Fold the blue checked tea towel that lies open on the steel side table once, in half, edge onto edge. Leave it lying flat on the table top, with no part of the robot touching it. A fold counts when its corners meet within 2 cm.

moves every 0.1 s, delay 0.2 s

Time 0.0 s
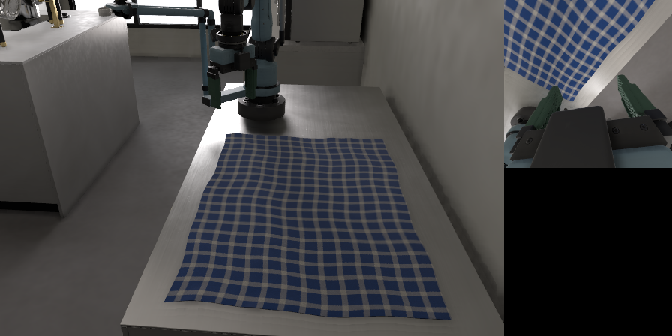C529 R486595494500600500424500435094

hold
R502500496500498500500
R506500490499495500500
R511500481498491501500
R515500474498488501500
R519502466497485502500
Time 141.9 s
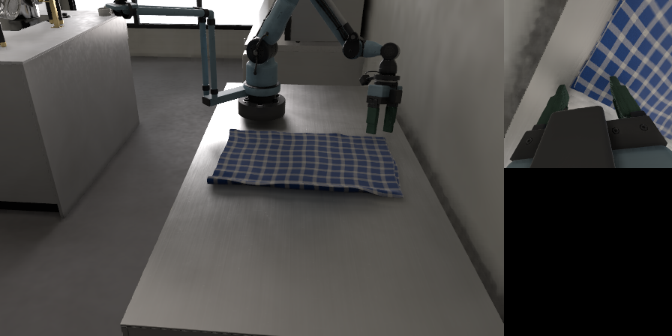C529 R588631530494597475422480440070

R496483501503502498512
R494478501503503498500
R492474501504504498506
R490473501505504498500
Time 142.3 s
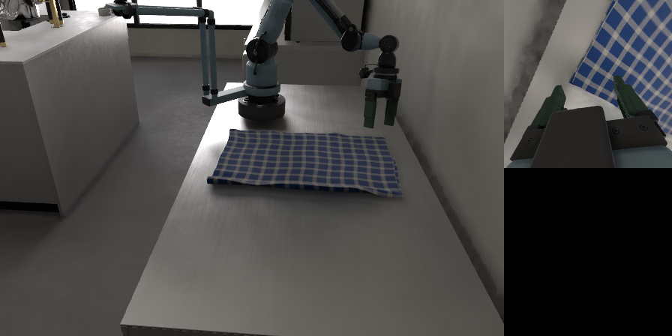C529 R587625530496597478420483442082

R488473500505504498506
R487474501505504498500
R486475501505505498500
R484476502505505499500
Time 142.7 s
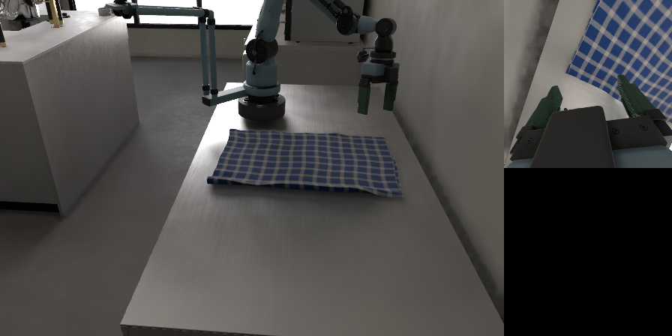C529 R583614531498599484417489446094

R482477502505505499500
R481478502505505499500
R481479501505505499500
R482481501505505499500
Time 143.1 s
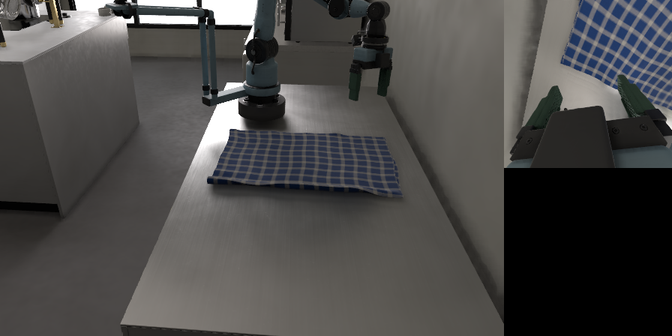C529 R576604532499600492413495451094

R484485502504504499500
R488489502503503500500
R491492501502502500500
R495496501
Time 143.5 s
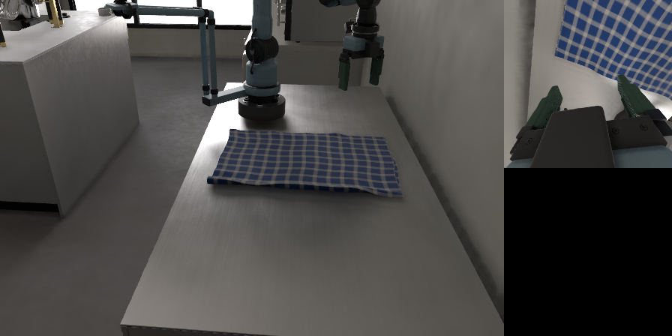C529 R569597532500600498410500456094

hold
hold
hold
hold
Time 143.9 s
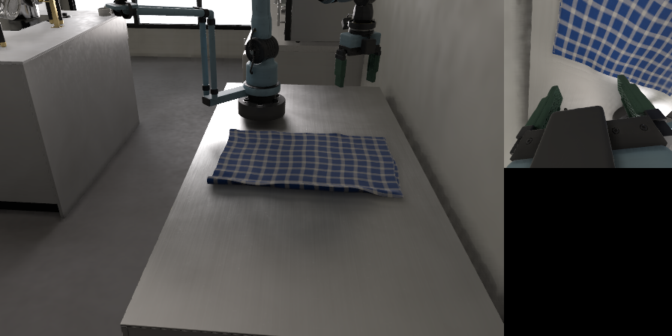C529 R567595533500600499409500458094

hold
hold
hold
hold
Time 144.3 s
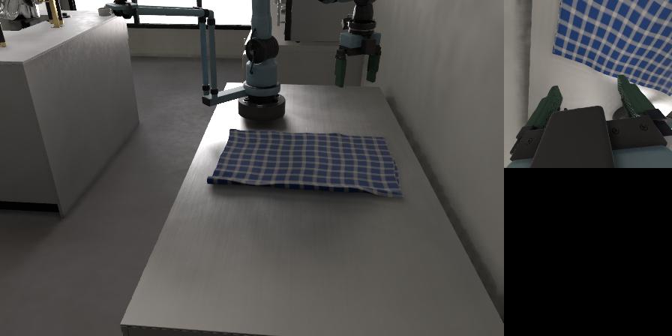C529 R567595533500600499409500458094

hold
hold
hold
hold
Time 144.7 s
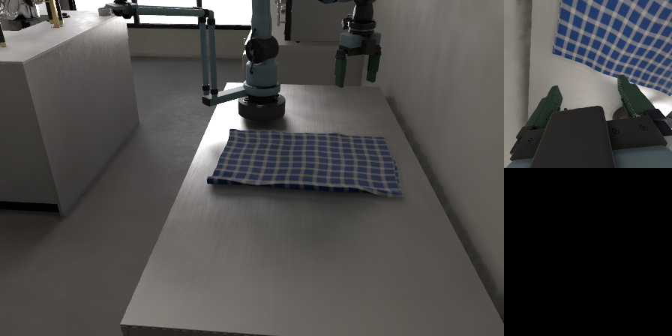C529 R567595533500600499409500458094

done
